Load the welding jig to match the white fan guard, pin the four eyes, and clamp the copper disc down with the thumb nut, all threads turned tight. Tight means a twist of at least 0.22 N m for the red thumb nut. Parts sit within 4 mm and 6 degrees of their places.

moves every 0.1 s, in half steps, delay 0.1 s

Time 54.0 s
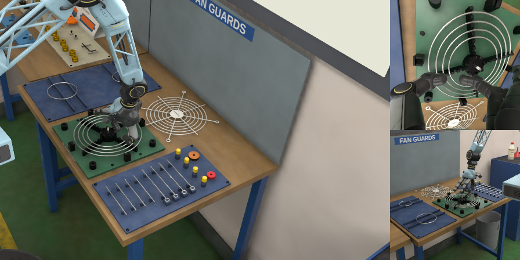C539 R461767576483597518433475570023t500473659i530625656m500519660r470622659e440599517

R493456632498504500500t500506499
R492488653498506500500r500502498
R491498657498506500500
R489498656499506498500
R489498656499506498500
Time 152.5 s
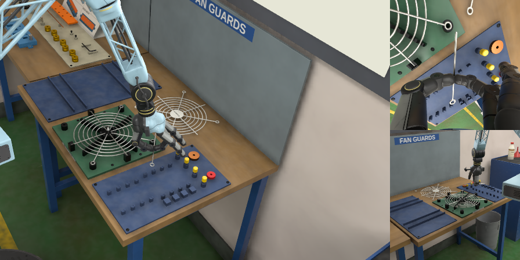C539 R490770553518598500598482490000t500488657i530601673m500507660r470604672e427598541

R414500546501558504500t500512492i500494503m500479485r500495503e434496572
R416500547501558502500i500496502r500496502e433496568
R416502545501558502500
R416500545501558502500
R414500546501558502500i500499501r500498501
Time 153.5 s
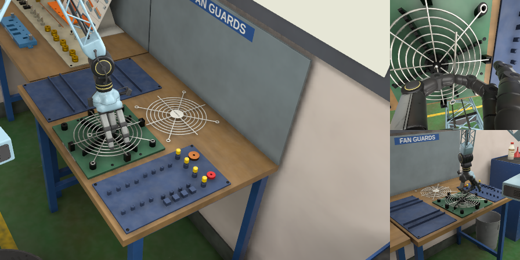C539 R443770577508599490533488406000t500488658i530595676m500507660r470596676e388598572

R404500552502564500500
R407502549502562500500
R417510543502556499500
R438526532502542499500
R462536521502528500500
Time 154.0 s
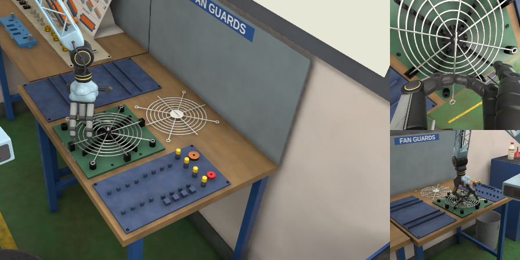C539 R424772587505599489489490401000t500488658i530595677m500507660r470596676e366602582

R483534510
R497520503500504500500
R499508498500500500500
hold
R500500500
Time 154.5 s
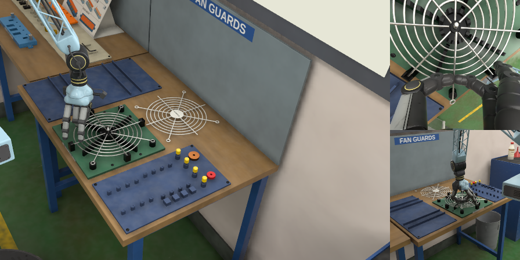C539 R421777589504599489483490402000t500488658i530595677m500507660r470596676e366606585

hold
hold
hold
R500508498500498500500
R500518498
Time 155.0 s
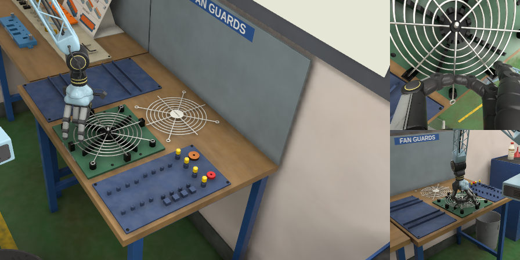C539 R421778589504599489483490402000t500488658i530595677m500507660r470596676e367606585

R500522498500498502500
R500520498
Rt500512493m500479484r500499500
hold
hold
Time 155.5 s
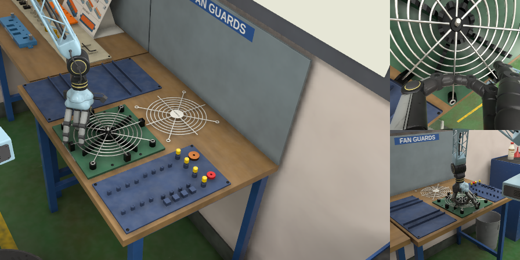C539 R421781588503599489484489402000t500488658i530595677m500507660r470595676e370608586

R500500500
hold
Rt500506497m500488493
R500502500t500499500m500499500
Rm500501500
R500500498
Rt500499500m500502500
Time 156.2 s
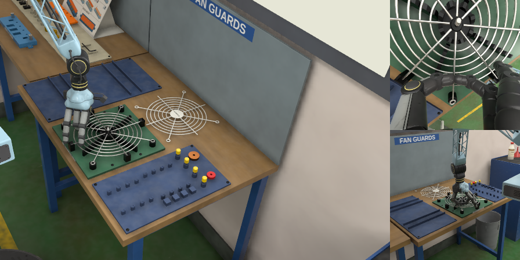C539 R421782588503599489484489402000t500487658i530595677m500507660r470595676e370609586

R500496500t500498500m500502500
R500496500t500495500i500507497m500506500r500507497
R500494500t500492500i500517491m500510500r500517491
R500482498t500489500i500521487m500512500r500522486
R500462500t500487501i500518487m500513500r500520486
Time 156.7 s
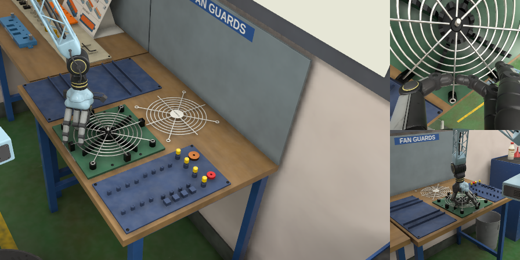C539 R422780588503599489484490402013t500480658i530609669m500516660r470609669e369607585

R513434497t500491501i500514489
R535404490502500500500t500495500i500510492m500506500r500508493
R574406477t500499500r500505496
R614436467
R640474461501500502500i500501499
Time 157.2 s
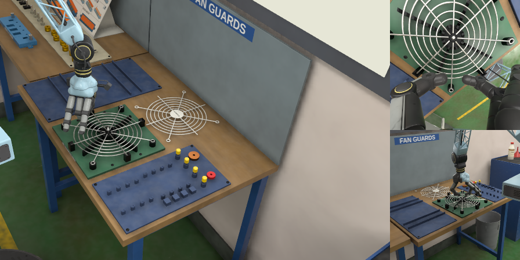C539 R434761584503599490484491402031t500472658i530624657m500526660r470625657e369597576

R651494460
R651498456503500503500
R649498457
R651500460504502501500
R649500457
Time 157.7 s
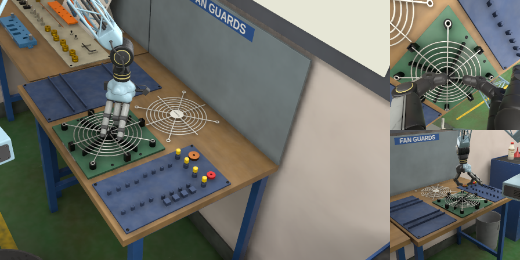C539 R468760576500600492485492402031t500472658i530625657m500526660r470625657e397603573

R649500457
R647502457504500501500
R640514461
R627530464
R595550475502500499500
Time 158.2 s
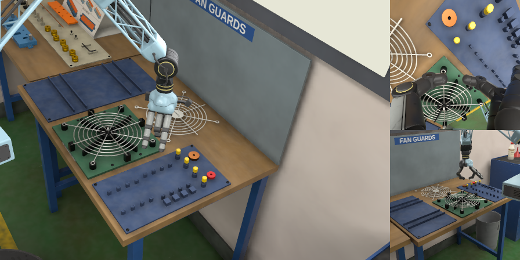C539 R505762565499600494484493402031t500472658i530625657m500526660r470625657e422617568

R559566486
R529562491
R511542499
R501520502
hold
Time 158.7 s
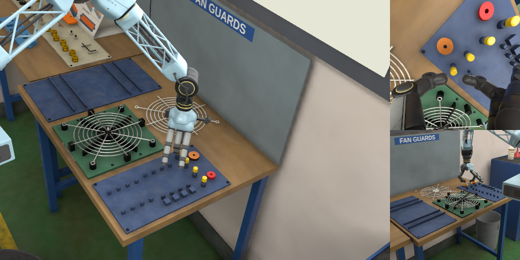C539 R517774562499600494484494401031t500472658i530625657m500526660r470625657e432627567

hold
hold
R498510501
R496524501
R496532499
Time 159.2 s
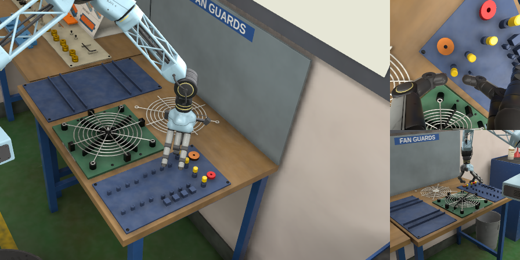C539 R516776562499600495484495401031t500472658i530625657m500526660r470625657e433628568

R498532500
R500526500
R500524500
R500514500
hold
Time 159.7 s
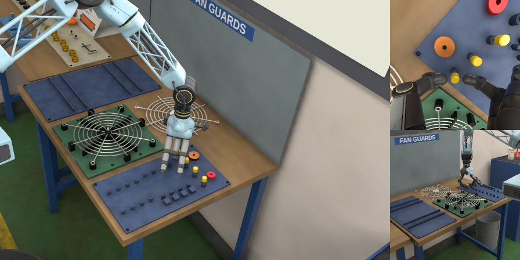C539 R516784562499600494484494401031t500472658i530625657m500526660r470625657e435633568

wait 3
Rt500504500m500496500
Rt500505500m500495500
Rm500495500
Rt500504500m500495500
Rm500495500
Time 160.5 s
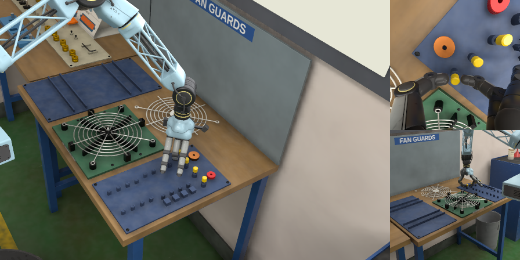C539 R516784562499600495484495401022t500476658i530625657m500521660r470625657e435632568

Rt500503500m500495500
Rt500504499m500495500
Rt500499499m500499500
Rt500502498i500498502m500495497r500499501
Rt500505496i500493506m500490494r500495504
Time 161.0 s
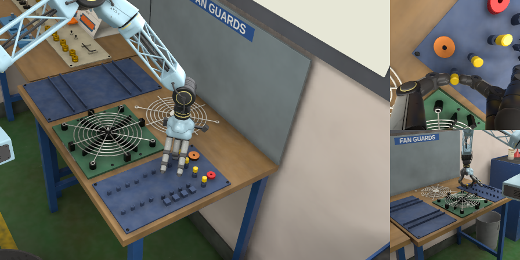C539 R516784562499600495484495401016t500478658i530625657m500517661r470625657e435632568

Rt500508496m500487493r500491508
Ri500492506m500489494
R500494500t500508497i500492506m500488495r500492506
R500482500i500492506r500492506
R498464500i500492505r500492506
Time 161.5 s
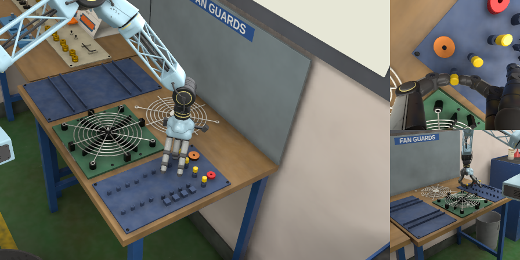C539 R516783562499600495484495401013t500480657i530614665m500515659r470614666e435631568

R498446501i500492505m500488494r500492505
R478436513i500492505r500495503
R447432532i500492505r500498501
R413446552i500492504r500497502
R395472564
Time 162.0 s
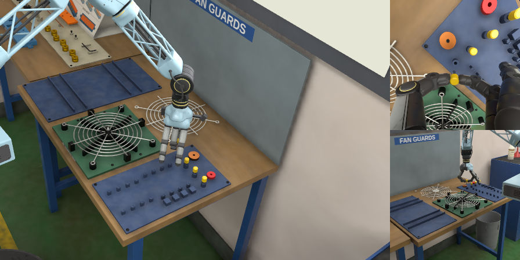C539 R509769566500600495484495401012t500480657i530602673m500515660r470606671e423619569

R403506558
R430532542i500496502
R461538523
R483532510
R496518501
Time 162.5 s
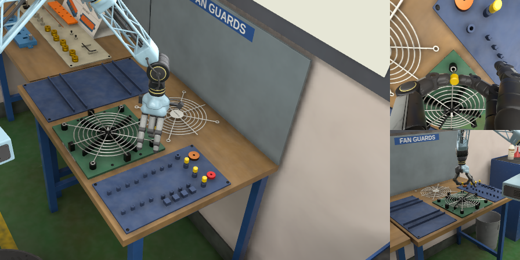C539 R491772577500600495484495401012t500480657i530595676m500515660r470603673e414618575

hold
hold
hold
R498510500502500499500
R499520498504500499500
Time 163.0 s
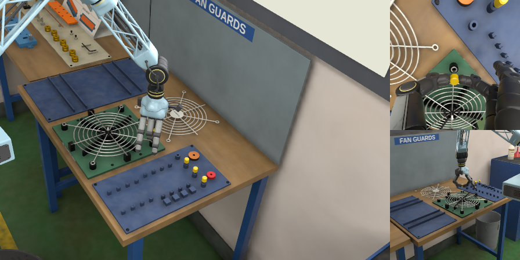C539 R491774577499600495484495401012t500480657i530595677m500515660r470603673e415618575

R499522498
R500518500
R500514502
R500512500
R500508498
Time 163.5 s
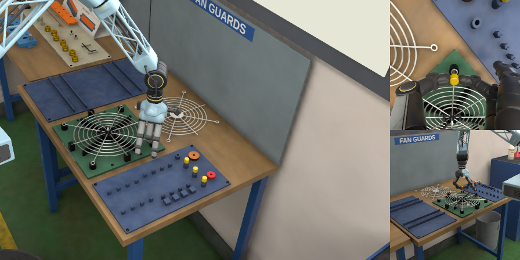C539 R491779577500600496484496401012t500480657i530595677m500515660r470603673e418620575

hold
hold
hold
R500506500t500504499m500493497e499508506
R500514500t500501500m500499500
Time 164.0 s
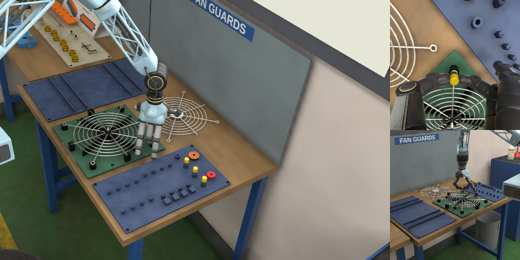C539 R491780577500600497484496401013t500479658i530595677m500515660r470603673e418621575

R500518500t500499500m500501500
R500512500
R500508500t500499499m500500499
R500504500t500498499m500501499
R500504500t500494500i500502499m500505499r500501499
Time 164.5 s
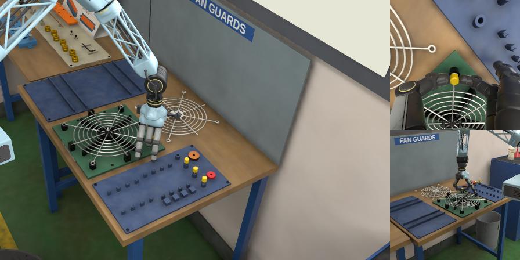C539 R491783577500600496484496401016t500478657i530595677m500517660r470603673e419623576

R500500498t500490502i500516491m500510500r500511492
R500480500t500490502i500519489r500516489
R503452497t500495501i500519488m500505501r500517488
R516414486t500501499i500515489m500501500r500512491
R534394463t500503499i500512491r500507494
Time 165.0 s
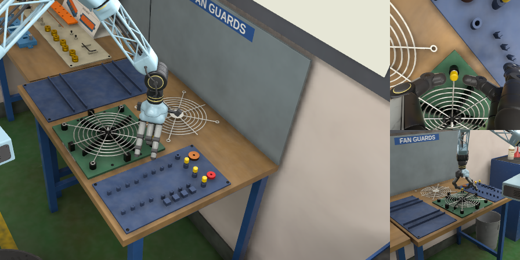C539 R492774576500600496484497401034t500470658i530616664m500526660r470620661e416618574

R568416435r500504496
R595456409i500505496
R612488392r500502498
R614498391r500503497
R610500390498500500500r500503497
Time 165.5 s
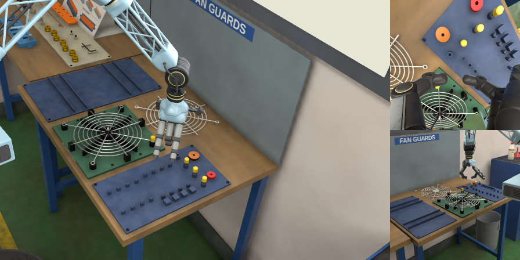C539 R514763554499600496484496401031t500472658i530624657m500526660r470621660e429616561

R610502392498500500500r500505496
R604514398r500503497
R592530408r500505496
R566550434r500502498
R539564460r500501499e545560487
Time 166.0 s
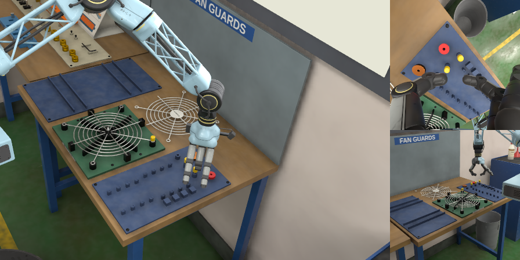C539 R538768530498600495484495401031t500472658i530625657m500526660r470626656e449629548

R518552484e525544500
R505530495r500502498e510522502
R500510502e502504500
Re500500502
hold
